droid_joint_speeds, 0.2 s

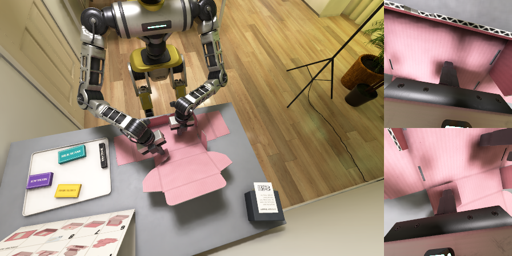R joints 39 26 -42 91 52 -84 34, 500 -102 47, 18 33 -93, -13 94 31, 0. L joints 37 10 -54 93 38 -99 58, 411 8 15, 5 -11 -99, 0 99 -11, 0. Torso joints 392. Base. Camera 799 -104 801, -44 20 -87, 31 95 6

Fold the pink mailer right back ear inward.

[-0.13, 0.22, -0.18, 0.95, -0.50, -0.62, 0.90, 0.86, 0.00, 0.00, 0.00, -0.02, 0.00, 0.01, -0.01, 1.00, 0.000, 0.000, 0.000, 0.00]
